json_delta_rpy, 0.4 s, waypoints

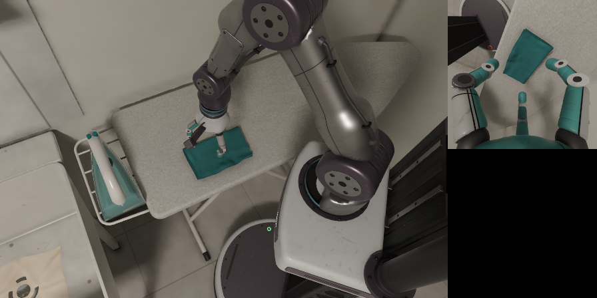R 342 -81 1050, 0 0 -100, 70 -71 0, 75, tips 0 -44 123, 38 22 123, -38 22 123. Camera 222 346 1782, 10 -49 -87, -95 -30 6

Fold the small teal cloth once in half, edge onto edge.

{"arm": {"position": {"x": 1.4, "y": 5.9, "z": 9.8}, "rotation": {"roll": 0.2, "pitch": 0.3, "yaw": -0.5}, "thumb": {"thumb_x": 0.0, "thumb_y": -0.4, "thumb_z": -0.2}, "index": {"index_x": 0.4, "index_y": -0.1, "index_z": 0.0}, "middle": {"middle_x": -0.4, "middle_y": -0.1, "middle_z": 0.0}}}
